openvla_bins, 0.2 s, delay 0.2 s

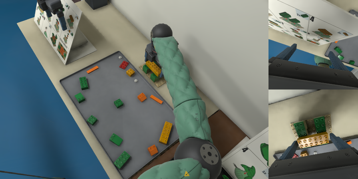R 100 -112 966, -5 53 84, 59 70 -40, 109. L -353 -312 882, -5 53 84, 70 62 -35, 110. Camera 1594, 5 -53 -84

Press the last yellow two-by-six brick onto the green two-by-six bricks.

131 133 108 128 136 140 253 128 128 128 128 128 128 255
